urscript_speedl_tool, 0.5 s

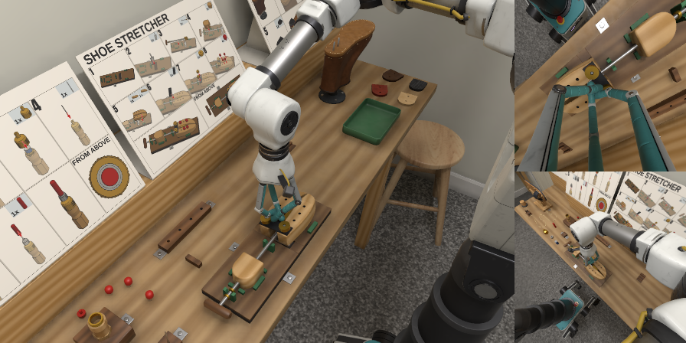R 34 767 644, 1 100 0, -98 1 19, 13, tips 0 0 195, -18 -4 188, 0 -20 190. Base. Camera 835, 0 69 72, 100 0 0

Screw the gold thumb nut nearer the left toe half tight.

speedl(in_tool([0.000, -0.013, -0.001, 0.00, 0.00, 0.00]), a=5)
rq_move(208)
set_thumb([0.000, 0.000, 0.000])
set_index([0.000, 0.000, 0.000])
set_middle([0.000, 0.000, 0.000])
set_base([0.000, 0.000, 0.000])
